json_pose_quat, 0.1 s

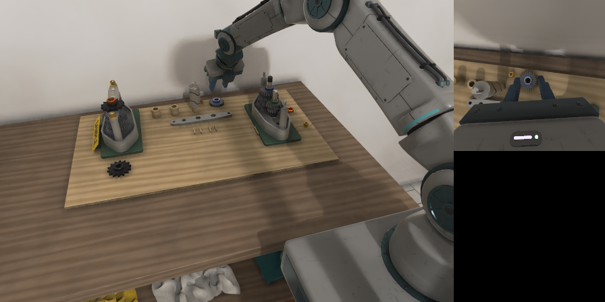R 810 173 83, 49 9 -87, 18 -98 0, 37. Base. Camera -132 403 613, 74 -20 -64, -27 -96 -1
{"arm": {"position": [0.810, 0.173, 0.083], "rotation": [0.021, -0.963, -0.087, -0.256], "gripper": 0.037}, "base": [0.000, 0.000, 0.000]}

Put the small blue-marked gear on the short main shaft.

{"arm": {"position": [0.816, 0.181, 0.060], "rotation": [0.030, -0.960, -0.107, -0.257]}}
